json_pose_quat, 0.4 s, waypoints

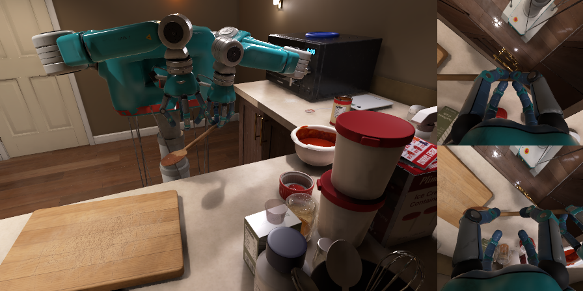R 479 -15 202, -1 0 -100, 9 100 0, 47, tips 0 -30 123, 30 0 123, 0 30 123, -30 0 123. L 390 104 143, -9 -13 -99, -99 6 8, 11, tips 0 10 122, 12 0 123, 0 -14 123, -14 0 123. Camera 1084 -129 464, -83 28 -48, 33 94 -3
{"right": {"position": [0.479, -0.015, 0.202], "rotation": [0.003, -0.044, -0.999, 0.000], "gripper": 0.047, "thumb": [0.000, -0.030, 0.123], "index": [0.030, 0.000, 0.123], "middle": [0.000, 0.030, 0.123], "ring": [-0.030, 0.000, 0.123]}, "left": {"position": [0.390, 0.104, 0.143], "rotation": [0.076, 0.687, -0.723, 0.014], "gripper": 0.011, "thumb": [0.000, 0.010, 0.122], "index": [0.012, 0.000, 0.123], "middle": [0.000, -0.014, 0.123], "ring": [-0.014, 0.000, 0.123]}}

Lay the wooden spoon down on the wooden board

{"right": {"position": [0.480, -0.007, 0.198], "rotation": [0.001, -0.044, -0.999, -0.001], "ring": [-0.031, 0.000, 0.123]}, "left": {"position": [0.391, 0.098, 0.142], "rotation": [0.065, 0.678, -0.732, 0.018], "gripper": 0.000, "thumb": [0.000, -0.019, 0.098], "index": [-0.027, 0.000, 0.084], "middle": [0.000, 0.026, 0.083], "ring": [0.026, 0.000, 0.084]}}
